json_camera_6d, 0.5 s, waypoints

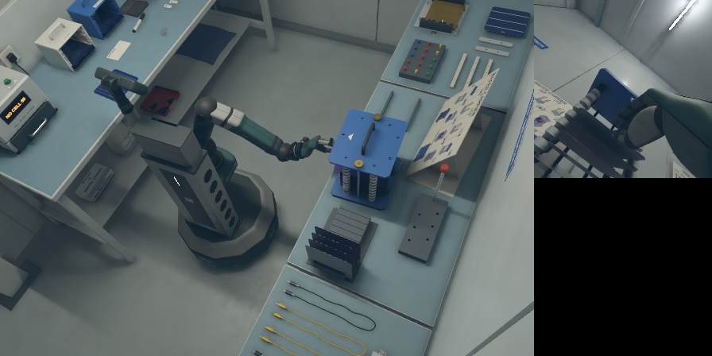R 267 -108 1702, 93 30 -19, -3 -47 -88, 9, tips 15 35 124, 24 59 125, 7 59 125. Base. Camera 1564, -16 -51 -85
{"arm": {"position": [0.267, -0.108, 1.702], "rotation": [0.359, -0.828, 0.430, -0.028, -0.470, -0.882], "gripper": 0.009, "thumb": [0.015, 0.035, 0.124], "index": [0.024, 0.059, 0.125], "middle": [0.007, 0.059, 0.125]}, "base": [0.000, 0.000, 0.000]}

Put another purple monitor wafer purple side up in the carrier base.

{"arm": {"position": [0.279, -0.103, 1.690], "rotation": [0.359, -0.828, 0.430, -0.027, -0.470, -0.882], "gripper": 0.009, "thumb": [0.015, 0.035, 0.125], "index": [0.024, 0.059, 0.125], "middle": [0.007, 0.059, 0.125]}, "base": [0.000, 0.000, 0.000]}
